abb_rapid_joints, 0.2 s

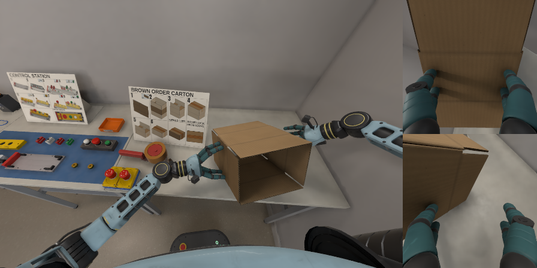R joints 87 93 -105 94 126 -53 20, 455 -430 1002, 37 49 -79, 79 -61 0, 112, tips 18 -64 132, 19 66 131, -19 66 131, -19 -66 131. L joints 10 23 -46 102 110 -36 -57, 381 -110 1008, 12 -99 0, -50 -6 -87, 112, tips 19 67 131, 19 -66 131, -19 -66 131, -19 67 131. Torso joints 790. Base. Head -6 50. Camera 129 -10 1486, 64 -7 -77, -10 -99 0
T_ROB_R: MoveAbsJ [87.1,93.3,-105.0,93.9,126.2,-52.9,20.2], vmax, fine, tool0;
T_ROB_R: g_MoveTo 111.7;
T_ROB_R: Set_thumb [17.5,-63.5,132.0];
T_ROB_R: Set_index [18.6,66.2,131.0];
T_ROB_R: Set_middle [-18.6,66.0,131.1];
T_ROB_R: Set_ring [-18.6,-66.2,131.1];
T_ROB_L: MoveAbsJ [10.1,22.9,-45.9,101.7,110.3,-36.4,-56.6], vmax, fine, tool0;
T_ROB_L: g_MoveTo 111.7;
T_ROB_L: Set_thumb [18.5,66.9,131.1];
T_ROB_L: Set_index [18.6,-66.0,131.1];
T_ROB_L: Set_middle [-18.6,-65.8,131.0];
T_ROB_L: Set_ring [-18.6,66.7,130.9];
Set_torso [790.1];
Set_base [0.0,0.0,0.0];
Set_head [-6.0,50.0];

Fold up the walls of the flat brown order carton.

T_ROB_R: MoveAbsJ [88.2,91.8,-103.5,93.0,125.6,-55.1,21.9], vmax, fine, tool0;
T_ROB_R: Set_thumb [21.3,-75.8,126.4];
T_ROB_R: Set_index [18.6,65.6,130.7];
T_ROB_R: Set_middle [-18.6,65.9,131.1];
T_ROB_L: MoveAbsJ [12.9,24.2,-48.4,103.7,110.3,-32.5,-40.7], vmax, fine, tool0;
T_ROB_L: Set_thumb [18.5,65.0,131.6];
T_ROB_L: Set_index [18.6,-66.2,130.6];
T_ROB_L: Set_middle [-18.6,-66.8,131.0];
T_ROB_L: Set_ring [-18.6,65.8,131.7];
Set_base [-0.1,0.0,0.0];
